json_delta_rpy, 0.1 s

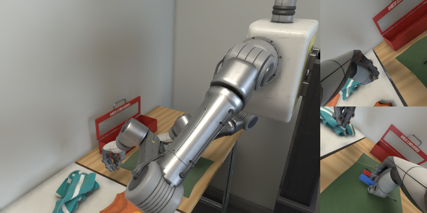R 443 81 848, 3 0 -100, 100 6 3, 16, tips 15 31 134, 25 63 136, 7 63 135, -12 62 131. L 516 287 907, 0 -1 -100, -100 0 0, 0, tips 18 -48 134, 26 -56 136, 6 -53 135, -11 -55 131. Base. Camera -85 913 1570, 49 -77 -42, -84 -54 1

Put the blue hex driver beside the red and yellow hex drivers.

{"right": {"position": {"x": 0.9, "y": -0.3, "z": -8.3}, "grip": 0.02, "thumb": {"thumb_x": 0.0, "thumb_y": 1.0, "thumb_z": 0.0}}}
